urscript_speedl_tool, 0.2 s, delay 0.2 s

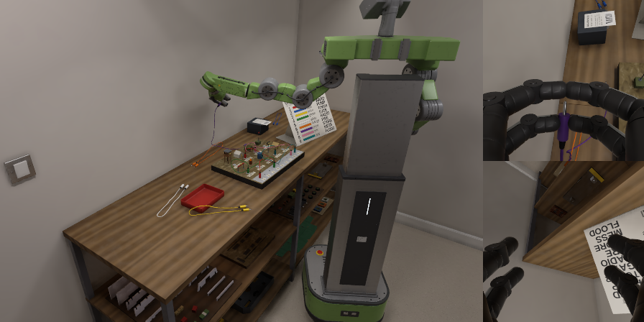R 766 692 1976, -6 82 57, -100 0 -9, 90, tips 18 -53 147, 18 53 147, -18 53 147, -18 -53 147. L -115 603 1886, 20 66 72, 86 23 -45, 0, tips 18 7 129, 18 -4 129, -18 -10 129, -18 12 130. Base. Camera 921, 0 47 89, 100 0 0

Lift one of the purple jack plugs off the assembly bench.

speedl(in_tool([0.000, 0.000, 0.000, 0.00, 0.00, 0.00]), a=5) # right
rq_move(72) # right
set_thumb([0.000, 0.000, 0.000]) # right
set_index([0.000, 0.000, 0.000]) # right
set_middle([0.000, 0.000, 0.000]) # right
set_ring([0.000, 0.000, 0.000]) # right
speedl(in_tool([0.113, -0.077, -0.162, 0.27, 0.28, 0.14]), a=5) # left
rq_move(255) # left
set_thumb([0.000, 0.000, 0.000]) # left
set_index([0.000, 0.000, 0.000]) # left
set_middle([0.000, 0.000, 0.000]) # left
set_ring([0.000, 0.000, 0.000]) # left
set_base([0.000, 0.000, 0.00])
